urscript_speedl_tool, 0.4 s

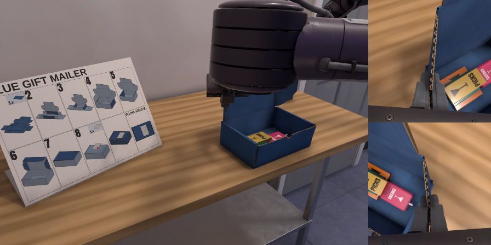R 363 308 915, -34 93 13, 45 4 89, 2. L 123 329 765, 7 78 62, 100 -4 -6, 2. Base. Camera 498, 0 46 89, 100 -1 0

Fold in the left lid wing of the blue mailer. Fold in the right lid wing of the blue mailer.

speedl(in_tool([-0.026, -0.075, 0.006, -0.59, 0.29, 1.07]), a=5) # right
rq_move(255) # right
speedl(in_tool([-0.019, 0.081, 0.009, 0.90, 0.23, -0.86]), a=5) # left
rq_move(255) # left
set_base([0.000, 0.000, 0.000])
